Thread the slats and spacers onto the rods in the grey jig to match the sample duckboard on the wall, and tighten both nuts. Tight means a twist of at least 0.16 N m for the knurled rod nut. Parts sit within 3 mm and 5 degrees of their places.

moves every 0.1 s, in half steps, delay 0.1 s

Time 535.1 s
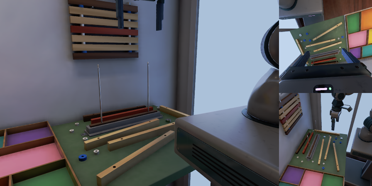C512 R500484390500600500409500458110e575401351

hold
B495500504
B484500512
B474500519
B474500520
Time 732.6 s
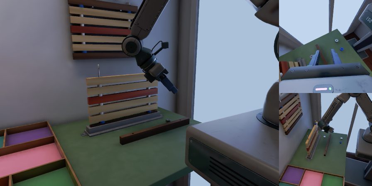C512 R536542422567574504506500400038e543428392

R542556447500538500500
R541558450498536501500
R540560453498536501500
R537560451500536500500
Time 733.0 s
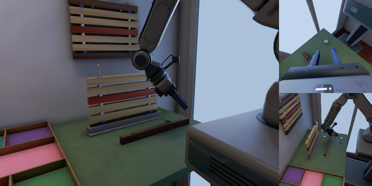C512 R545555410565574486479500402038e542433398

R534552455500534500500
R530544461500528500500
R521532471500520500500
R514522480500514500500
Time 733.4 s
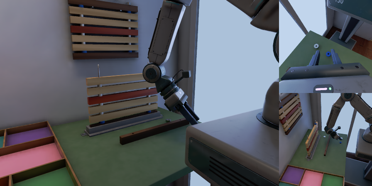C512 R551564402561574472459500409038e542438403

R507510491
hold
hold
hold
hold
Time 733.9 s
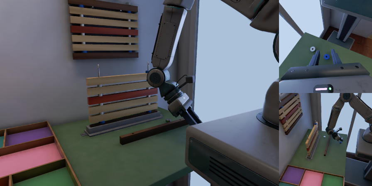C512 R552566400560574471456500410038e542439404

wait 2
R498516501
R498530501
R498534501
R500532500
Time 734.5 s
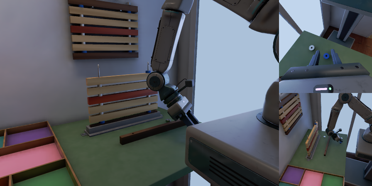C512 R552572400561574471456500410038e540443406

R499528498
R499524498
R500518500
R500512500
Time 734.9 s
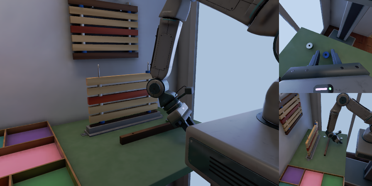C512 R552576400561574471456500410038e537447408

R498508501
hold
R500502500
hold
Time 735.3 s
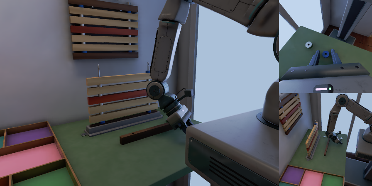C512 R551577400560574471456500410038e537448408

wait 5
R500500500500500500480
hold
hold
hold
